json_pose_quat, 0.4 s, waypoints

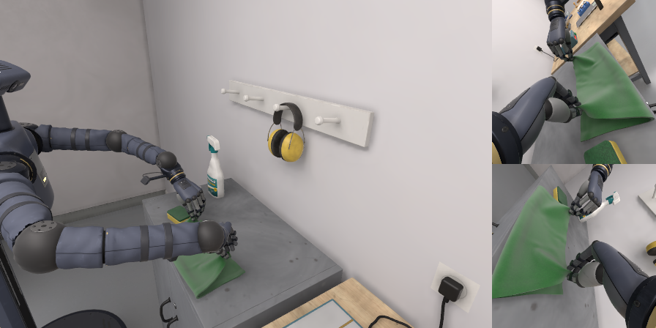R 561 -489 76, 39 5 -92, 26 95 17, 2, tips 13 36 126, 21 53 126, 4 54 126, -12 47 122, -27 49 109. L 551 -265 76, 18 -15 -97, -18 97 -18, 0, tips 15 -37 126, 21 -53 126, 4 -49 127, -13 -47 122, -28 -49 109. Camera 278 -1098 645, 47 79 -39, 86 -51 0
{"right": {"position": [0.561, -0.489, 0.076], "rotation": [0.193, 0.147, 0.968, 0.057], "gripper": 0.002, "thumb": [0.013, 0.036, 0.126], "index": [0.021, 0.053, 0.126], "middle": [0.004, 0.054, 0.126], "ring": [-0.012, 0.047, 0.122], "little": [-0.027, 0.049, 0.109]}, "left": {"position": [0.551, -0.265, 0.076], "rotation": [0.083, -0.098, 0.988, -0.084], "gripper": 0.000, "thumb": [0.015, -0.037, 0.126], "index": [0.021, -0.053, 0.126], "middle": [0.004, -0.049, 0.127], "ring": [-0.013, -0.047, 0.122], "little": [-0.028, -0.049, 0.109]}}

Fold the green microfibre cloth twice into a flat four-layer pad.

{"right": {"position": [0.590, -0.488, 0.045], "rotation": [0.195, 0.148, 0.968, 0.056], "gripper": 0.000, "thumb": [0.016, 0.047, 0.123], "index": [0.020, 0.045, 0.123], "middle": [0.004, 0.049, 0.124], "little": [-0.027, 0.050, 0.109]}, "left": {"position": [0.580, -0.264, 0.046], "rotation": [0.084, -0.099, 0.988, -0.085], "thumb": [0.016, -0.053, 0.120], "index": [0.020, -0.042, 0.122], "middle": [0.004, -0.044, 0.124], "little": [-0.028, -0.050, 0.109]}}
